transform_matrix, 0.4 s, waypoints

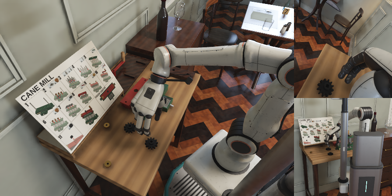R 346 248 100, -3 -1 -100, -29 96 0, 66, tips 21 23 176, 34 110 178, 9 110 178, -14 57 94, -30 55 85. Camera -29 578 792, 53 -43 -73, -63 -78 0
matrix: -0.957 -0.290 -0.029 0.346 -0.290 0.957 -0.007 0.248 0.030 0.002 -1.000 0.100; gripper: 0.066; thumb: 0.021 0.023 0.176; index: 0.034 0.110 0.178; middle: 0.009 0.110 0.178; ring: -0.014 0.057 0.094; little: -0.030 0.055 0.085

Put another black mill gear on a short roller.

matrix: -0.910 -0.412 -0.036 0.317 -0.412 0.911 -0.001 0.269 0.034 0.014 -0.999 0.048; thumb: 0.022 0.022 0.176
